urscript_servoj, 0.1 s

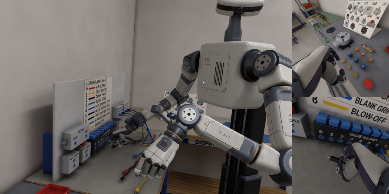R joints -26 47 -4 97 4 -37 93, 403 -475 39, 28 22 -93, 62 -78 0, 0, tips 18 38 105, 20 54 107, 6 45 62, -10 43 56, -22 41 51. L joints 14 32 -28 120 7 -84 79, 524 197 228, 20 -29 -93, -82 -57 0, 18, tips 17 -24 106, 17 -70 107, 6 -44 74, -10 -40 66, -22 -39 60. Torso joints 937. Base. Camera 804 788 574, -41 -90 -16, -91 41 7
servoj([-0.4472, 0.8168, -0.0689, 1.6857, 0.0637, -0.6384, 1.6239]) # right
rq_move(255) # right
set_thumb([0.018, 0.038, 0.105]) # right
set_index([0.020, 0.054, 0.107]) # right
set_middle([0.006, 0.045, 0.062]) # right
set_ring([-0.010, 0.043, 0.056]) # right
set_little([-0.022, 0.041, 0.051]) # right
servoj([0.2412, 0.5601, -0.4942, 2.0972, 0.1137, -1.4721, 1.3742]) # left
rq_move(206) # left
set_thumb([0.017, -0.024, 0.106]) # left
set_index([0.017, -0.070, 0.107]) # left
set_middle([0.006, -0.044, 0.074]) # left
set_ring([-0.010, -0.040, 0.066]) # left
set_little([-0.022, -0.039, 0.060]) # left
set_torso([0.937])
set_base([0.000, 0.000, 0.0000])

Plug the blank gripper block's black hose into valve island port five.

servoj([-0.4699, 0.7883, -0.0401, 1.7048, 0.0294, -0.6610, 1.6455]) # right
set_thumb([0.019, 0.045, 0.102]) # right
set_index([0.021, 0.047, 0.103]) # right
set_middle([0.006, 0.045, 0.063]) # right
set_ring([-0.011, 0.042, 0.056]) # right
set_little([-0.021, 0.041, 0.051]) # right
set_thumb([0.017, -0.023, 0.106]) # left
set_ring([-0.010, -0.040, 0.065]) # left
set_base([0.000, 0.000, 0.0002])
